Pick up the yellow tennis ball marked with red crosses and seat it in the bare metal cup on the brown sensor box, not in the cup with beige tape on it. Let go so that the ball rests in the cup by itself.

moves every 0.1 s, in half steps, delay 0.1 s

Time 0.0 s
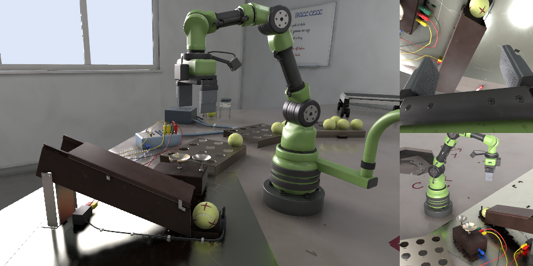C514 R497529420500600500553500415094

hold
R504520495499508502500
R511548489498518506500
R518580484498530510500
R524602480497538512500
R524614478496542514500
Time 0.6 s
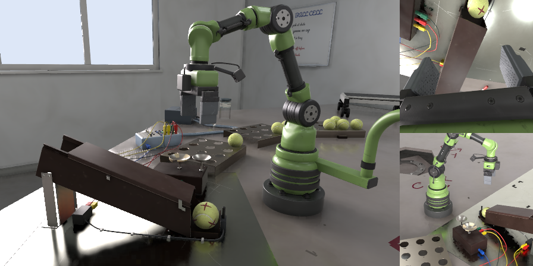C514 R499537418497600499544501410094

R524618478496544514500
R522620479496544514500
R519620480495544513500
R516620483495544513500
R511618485494544510500
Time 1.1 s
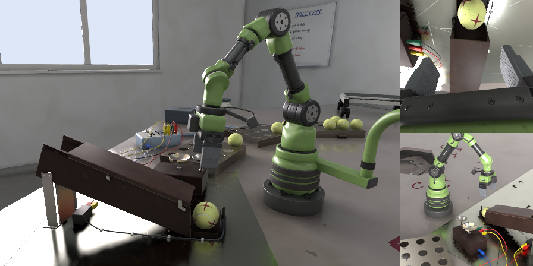C514 R503561414488599500516502401094

R505608487494540508500
R499594491495534507500
R498566495497524503500
R498538499497514501500
hold
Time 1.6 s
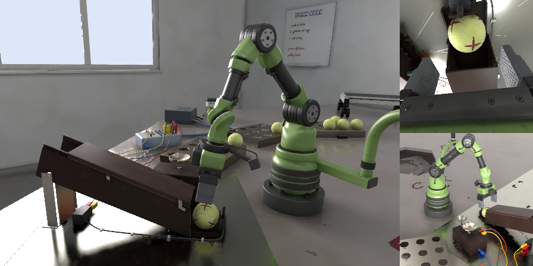C514 R504580412483599501492499400094

hold
hold
hold
R506524496499502497500
R514548493500502496500
R514570493500500494500
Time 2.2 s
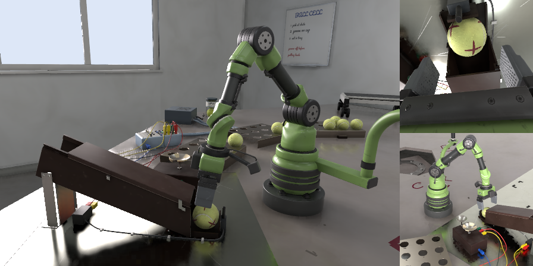C514 R504583412483599500490499401094

R509574493501500492500
R503566497
R499552497502500496474
R497534501501500498500
hold
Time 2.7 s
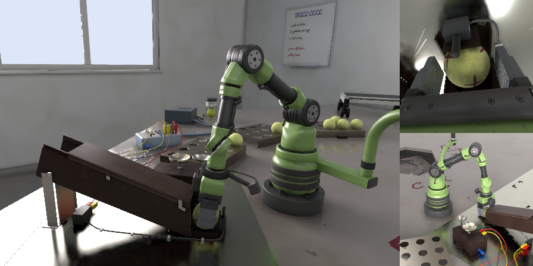C514 R505596411487599501489500401069

R497508501
R498502499
hold
hold
hold
R500498500499500497497
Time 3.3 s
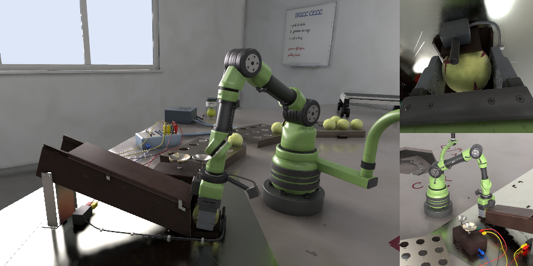C514 R505597411488599501489500401068

hold
R500496500498500495497
R500494500
R500480500
R503462499500500500497
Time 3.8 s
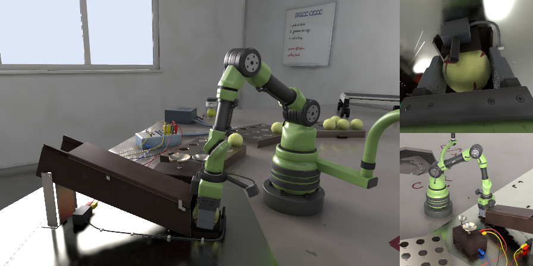C514 R505597411490599501489500401063

R507438499499500502500
R513418501
R516400513500500500497
R517390531
R513394557502500496500
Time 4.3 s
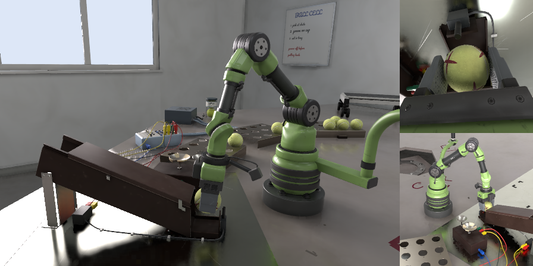C514 R507585411489599500489499401060

R507402581500500494497
R500418600
R494432612500500494500
R491448622500500494497
R488460629501500492500
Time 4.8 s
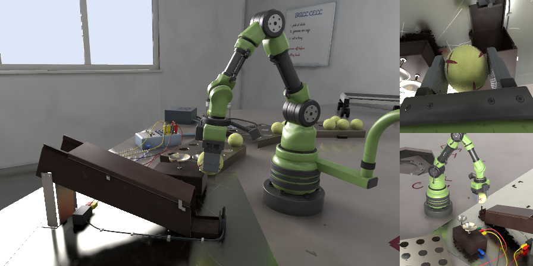C514 R508566426492600500489499401058

R484470632501500492500
R483480634501500492500
R485490630500500494497
R489498621500500494500
R491506605
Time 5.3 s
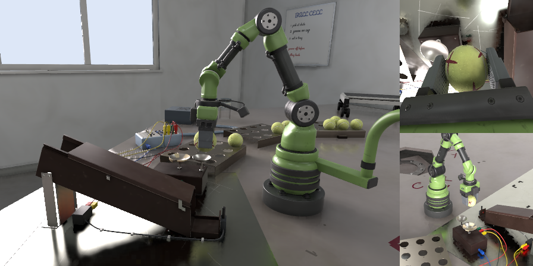C514 R504560452497600499490499401055

R493508586502500494500
R496508557
R498506532503500499497
hold
hold
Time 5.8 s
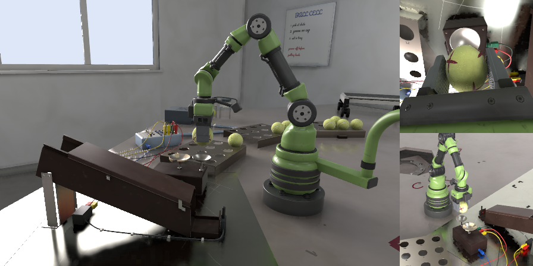C514 R503561467500600499490499401054

hold
hold
R500524500
R498548499
R498566499
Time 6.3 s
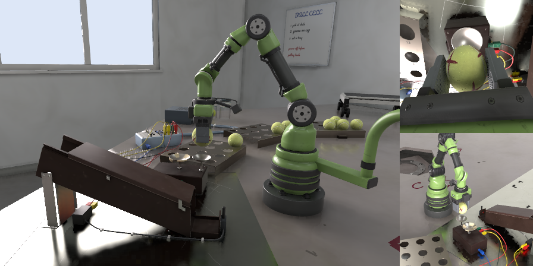C514 R503562468499600500490500401053

R499568497
R501556498
R501544498
R500526500
hold
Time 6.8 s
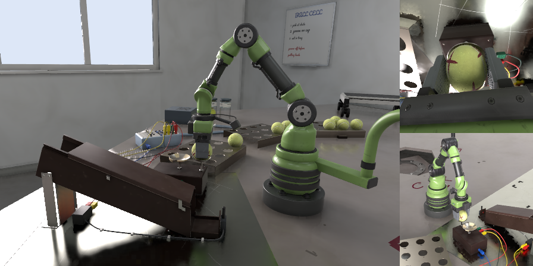C514 R503574467499600500490500401053

hold
hold
R500500500500502500540
hold
hold
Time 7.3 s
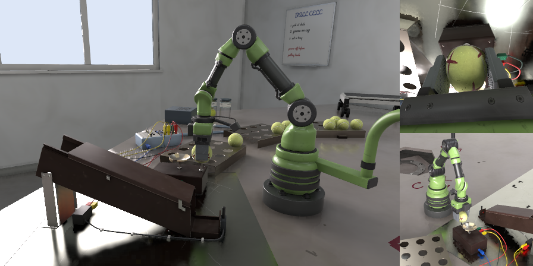C514 R503575467499600500489500401064

hold
hold
hold
R500496500
R502476501
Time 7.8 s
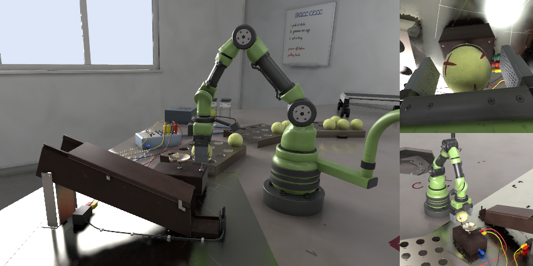C514 R503575467499600500489500401093

R503452499
R507422499
R512404496
R519404495
R522416494
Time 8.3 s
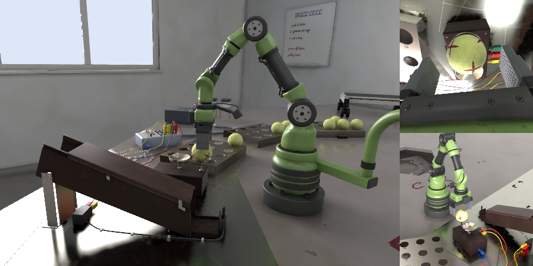C514 R504563467499600500489500401093

R517444496
hold
hold
hold
hold
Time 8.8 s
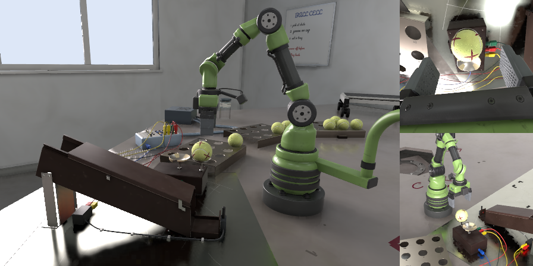C514 R507554467499600500489500401093

hold
hold
hold
hold
hold
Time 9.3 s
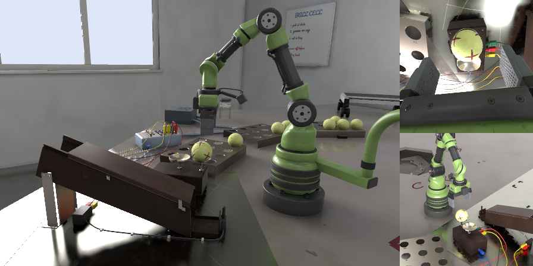C514 R507554467499600500489500401093

hold
